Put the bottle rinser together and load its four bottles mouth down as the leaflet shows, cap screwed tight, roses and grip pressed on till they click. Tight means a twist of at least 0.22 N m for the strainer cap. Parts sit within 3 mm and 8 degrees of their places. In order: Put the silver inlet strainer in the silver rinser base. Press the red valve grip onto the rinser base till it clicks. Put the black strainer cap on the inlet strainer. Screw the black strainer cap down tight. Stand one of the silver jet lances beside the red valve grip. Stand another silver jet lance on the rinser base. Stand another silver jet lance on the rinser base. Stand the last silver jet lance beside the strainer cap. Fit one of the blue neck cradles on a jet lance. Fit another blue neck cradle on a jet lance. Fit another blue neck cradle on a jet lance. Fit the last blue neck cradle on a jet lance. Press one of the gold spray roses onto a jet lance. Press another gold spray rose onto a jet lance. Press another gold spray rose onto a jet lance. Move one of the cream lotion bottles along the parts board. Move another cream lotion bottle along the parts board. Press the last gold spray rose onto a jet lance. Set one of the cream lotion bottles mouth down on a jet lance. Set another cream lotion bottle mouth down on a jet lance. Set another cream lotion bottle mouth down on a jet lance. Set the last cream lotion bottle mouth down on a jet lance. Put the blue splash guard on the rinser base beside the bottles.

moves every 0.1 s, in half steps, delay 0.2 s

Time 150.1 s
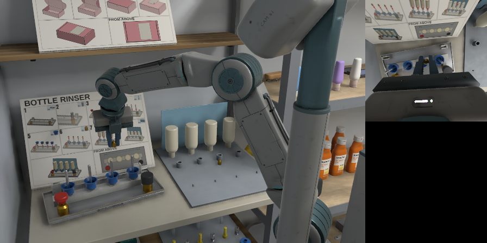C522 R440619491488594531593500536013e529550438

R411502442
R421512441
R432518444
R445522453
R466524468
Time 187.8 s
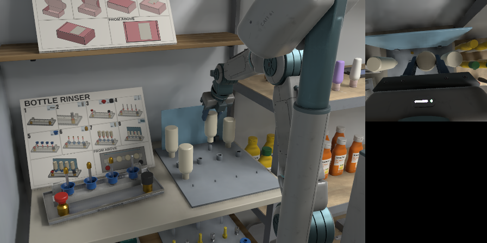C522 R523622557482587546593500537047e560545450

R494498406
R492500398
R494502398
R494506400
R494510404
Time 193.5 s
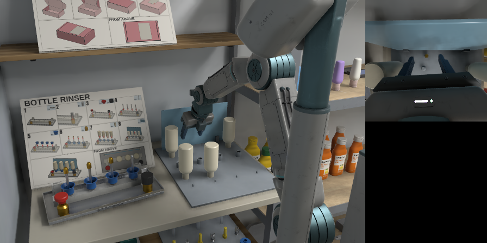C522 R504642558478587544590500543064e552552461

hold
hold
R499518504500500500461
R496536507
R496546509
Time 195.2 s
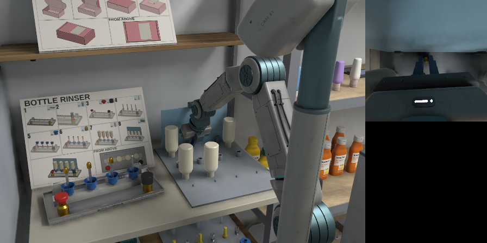C522 R503655560479587545590500543013e549556468

hold
R503478495
R502454487
R497430476500498500500
R486418466
R478408460500498500500
R475404457500498500500
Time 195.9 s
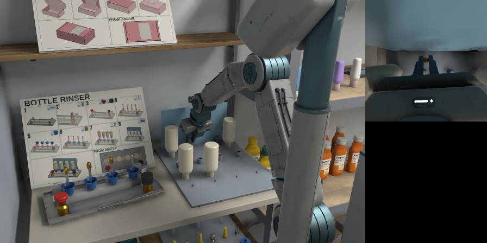C522 R503646558478587545590500544013e551553463

R473404458
R470408454500498500500
R460420447
R450434439500498500500
R439452432
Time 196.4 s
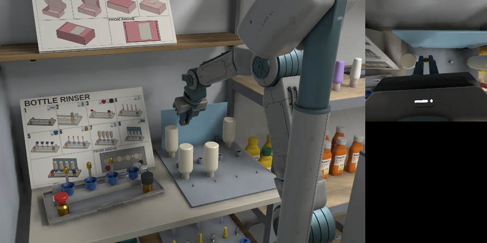C522 R497622546478587545589500545013e553545448

R433466425
R428478423
R430486422498498501500
R434500423
R441512425500498500500
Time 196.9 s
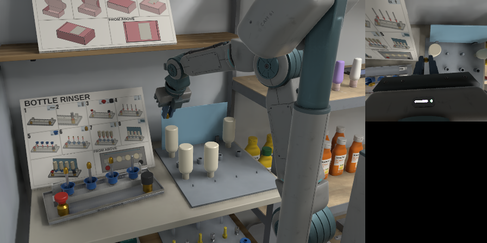C522 R481610528477587545589499546013e552542438

R446524428500496500500
R451532431500494500500
R456536432500494500500
R458538431499494502500
R462536438
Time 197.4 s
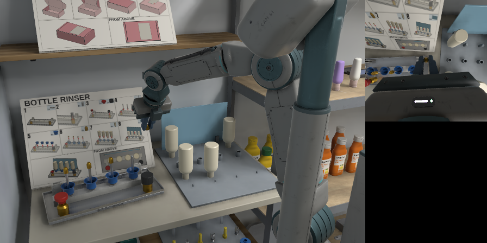C522 R466614508476587544587499549013e550542433

R467532449500496500500
R476530465
R488528480
R498520494
R499508498
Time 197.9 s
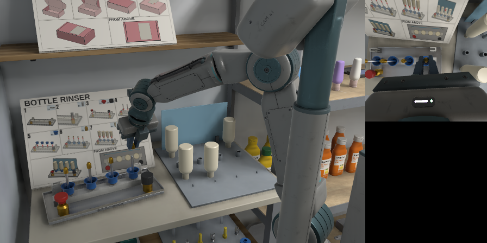C522 R457623494474587543585500552013e546542431

hold
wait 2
R500502500
R500506500
R500510500
R500512500
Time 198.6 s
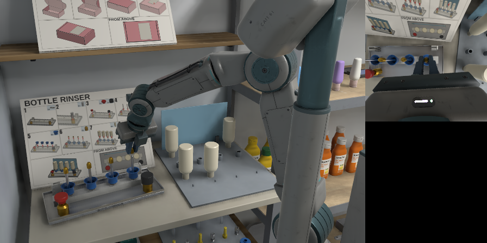C522 R456625493474587543585500552013e545542431

R500512500
R500512500
R502512499
R502512499
R501510502
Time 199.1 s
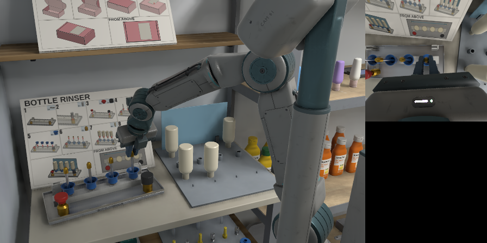C522 R456628493474587543585500552013e544543432

R501510502
R500514500
R500516500
hold
hold
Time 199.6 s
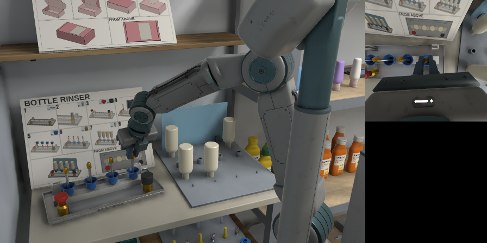C522 R456630493474586543585500552013e544543432

R502508499498500499517
R502502499
R501500502
hold
R500498500
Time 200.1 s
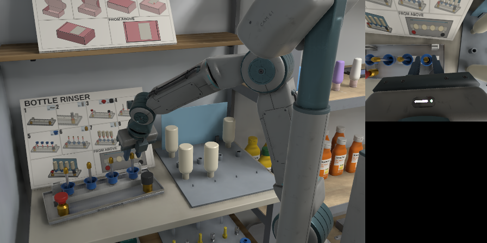C522 R456630493474586543585500552030e544543432

hold
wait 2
R502476499500500500534
R506456500
R520454505498498499500
R538466510495498497500
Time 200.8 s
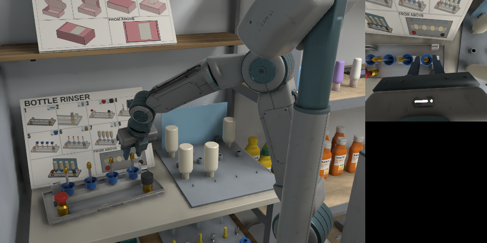C522 R456629493474587543585500552047e544543432

R566468519493500496500
R590468522490500494500
R603478525488500493500
R605492526487502491500
R605508526487502491500
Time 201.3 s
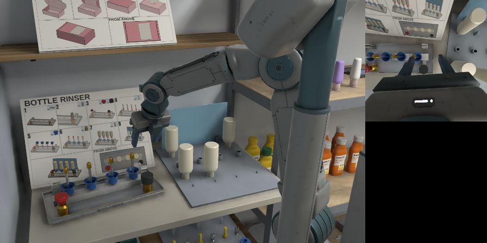C522 R470618496476589538585500553064e554540427

R600520524490502493500
R582520518493500496500
R557514511
R529508506
hold
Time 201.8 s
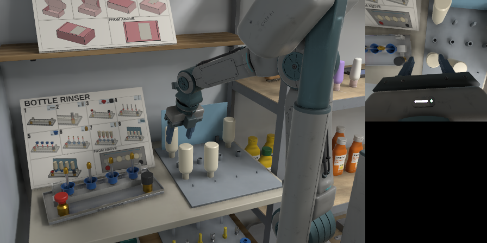C522 R495620503481594530585500552064e562539423

R501500502
hold
hold
R500516500
R501534502
R501544502
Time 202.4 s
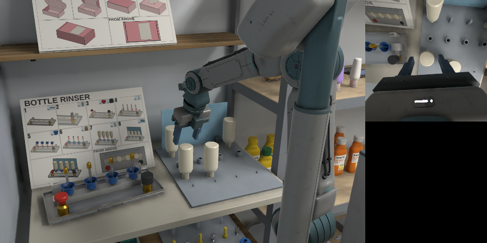C522 R499621504482594529585500552064e563538422

R500544500
R500536500
R500524500
R500512500
hold
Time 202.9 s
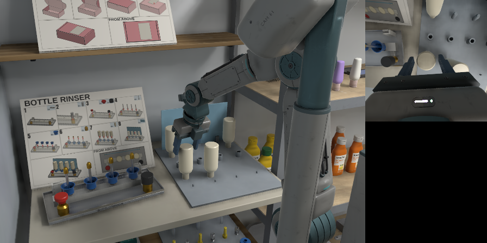C522 R499631504482594529585500552064e561539425

hold
hold
R502500499500500500460
R502500499500500500460
R500500500500500500460
R500500500500500500490
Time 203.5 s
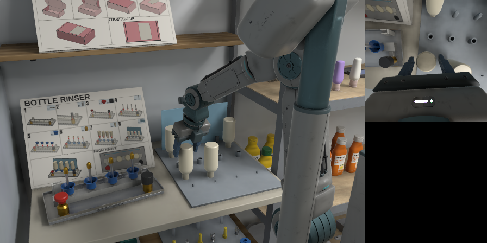C522 R499632504482594529585500552053e560539426

R500500500500500500490
R500500500500500500490
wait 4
R500478500
R500458500
R498448499
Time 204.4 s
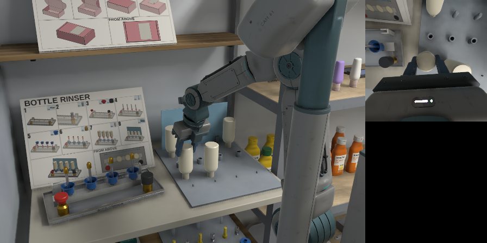C522 R499632504482594529585500552046e560539426

R491452496
R474458491
R458462483
R437458474
R420452467
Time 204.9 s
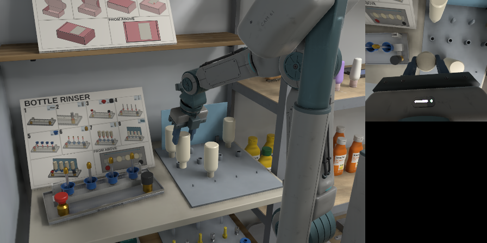C522 R495620502482594529585500552046e562539423

R412448462
R412448462
R413448464
R413450464500500500500
R411450465
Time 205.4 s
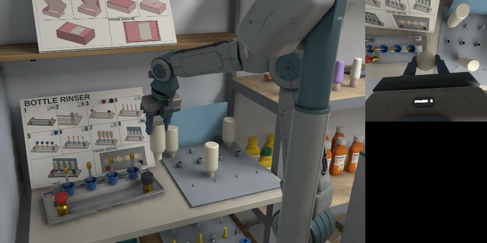C522 R474607493482594529585500552046e557539425

R411452463
R409462464
R404474463
R401490466
R401502468
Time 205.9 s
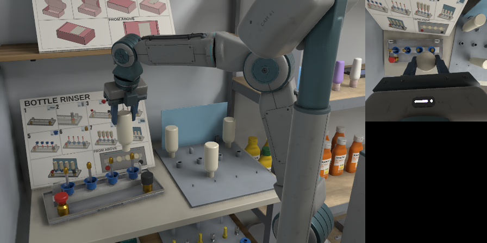C522 R451595483482594529585500552046e544543432

R404508471
R409508472
R413510473
R416510476
R428508479
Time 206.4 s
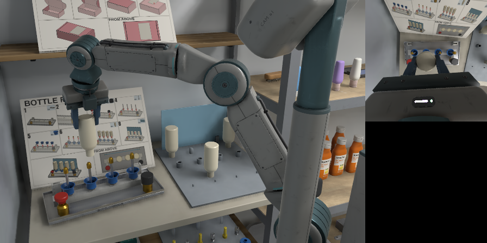C522 R426596475482594529585500552046e523553437

R441510483
R463516488
R481522493
R496514499
R500504500
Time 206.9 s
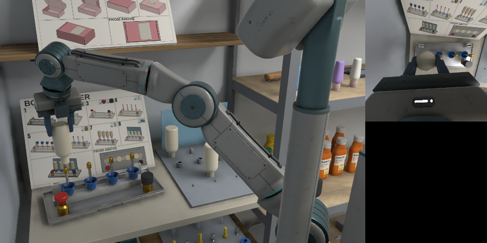C522 R411599470482594529585500552046e505566437

hold
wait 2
R501502502
R501506502
R501510502
R500510500
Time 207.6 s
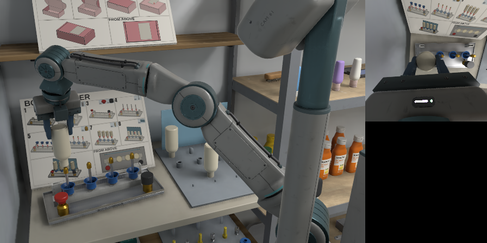C522 R411601470482594529585500552046e505566437

R500512500
R500512500
R502512501
R502510499
R500504500
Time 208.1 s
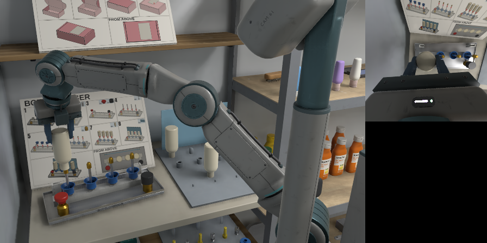C522 R411604470482594529585500552046e506565437

hold
R500500500
hold
R502506499
R500522500
R500536500
